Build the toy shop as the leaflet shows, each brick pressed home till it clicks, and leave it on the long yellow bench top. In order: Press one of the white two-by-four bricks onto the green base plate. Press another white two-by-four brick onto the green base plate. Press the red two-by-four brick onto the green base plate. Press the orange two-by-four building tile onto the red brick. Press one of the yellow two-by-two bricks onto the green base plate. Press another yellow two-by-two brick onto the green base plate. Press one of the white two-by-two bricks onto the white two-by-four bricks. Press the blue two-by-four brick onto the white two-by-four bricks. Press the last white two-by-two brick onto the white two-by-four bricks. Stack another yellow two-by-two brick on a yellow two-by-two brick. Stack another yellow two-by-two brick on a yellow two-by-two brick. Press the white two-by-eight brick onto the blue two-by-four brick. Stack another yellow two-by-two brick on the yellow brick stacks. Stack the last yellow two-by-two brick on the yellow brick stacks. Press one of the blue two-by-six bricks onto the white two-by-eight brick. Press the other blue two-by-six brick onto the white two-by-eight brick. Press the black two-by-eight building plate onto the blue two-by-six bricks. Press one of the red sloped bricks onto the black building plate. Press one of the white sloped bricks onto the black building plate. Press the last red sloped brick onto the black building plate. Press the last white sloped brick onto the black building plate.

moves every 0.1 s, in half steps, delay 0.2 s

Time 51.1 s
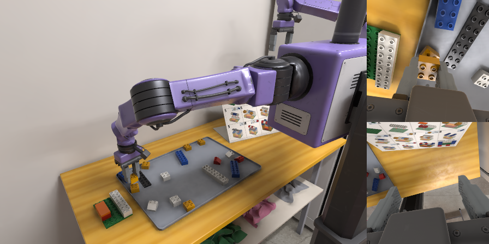C525 R615545547501600500588499548094e688513511 L441645426502600499572499569030e482545371

L403518431
L432526454
L464524477
hold
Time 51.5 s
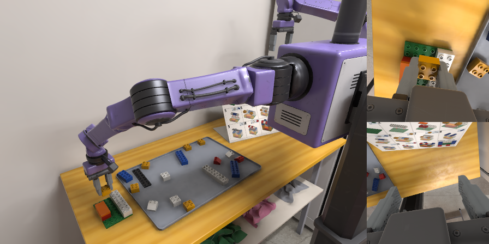C525 R615545547501600500588499548094e688513511 L422647411501600499578499562030e480547376

hold
hold
hold
hold
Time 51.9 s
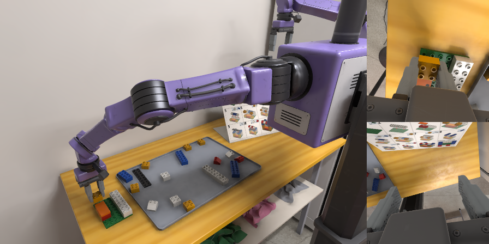C525 R615545548501600500588499548094e688513511 L419649410501600499578500562030e480548378

L500518500
L500534500
L501540497
L501530497
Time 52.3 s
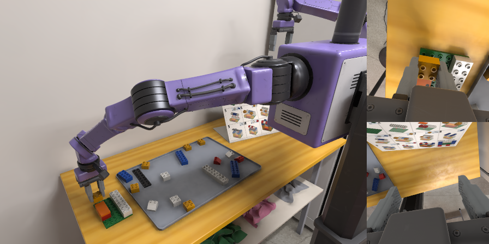C525 R615545547501600500588499548094e688513511 L419650410501600499578500562030e480549380

L501518497
L501510497
hold
hold
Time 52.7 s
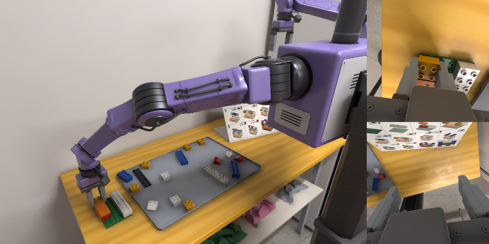C525 R615545548501600500588499548094e688513511 L419655409501600499578500562030e480551382

hold
hold
L500508500
L500512500
L500518500
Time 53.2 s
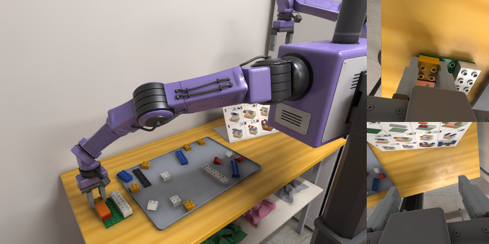C525 R615545548501600500588499548094e688513511 L419655409501600499579500562030e480551382

L500520500
L500518500
L500514500
L500508500
